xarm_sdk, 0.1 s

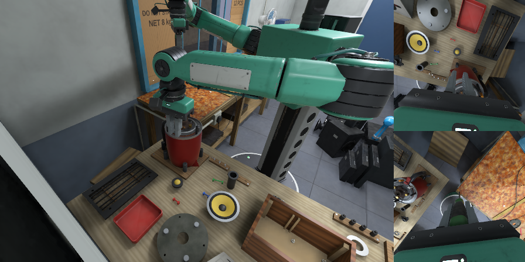R 498 -296 402, 0 0 -100, -26 -97 0, 29. L 682 94 256, 0 0 -100, 53 -85 0, 15. Base. Camera 837 516 602, -39 -69 -61, -88 46 4
right.set_servo_cartesian([498.4, -295.8, 401.6, 179.7, 0.1, -14.8])
right.set_gripper_position(224)
left.set_servo_cartesian([681.6, 94.2, 256.4, 179.8, -0.2, 32.3])
left.set_gripper_position(119)
base.move(0.0, 0.0, 0.0)

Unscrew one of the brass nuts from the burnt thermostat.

right.set_servo_cartesian([498.8, -295.8, 401.7, 179.7, 0.1, -14.8])
right.set_gripper_position(0)
left.set_servo_cartesian([662.6, 49.9, 258.7, 180.1, -0.2, 14.4])
base.move(0.0, -0.1, 0.0)
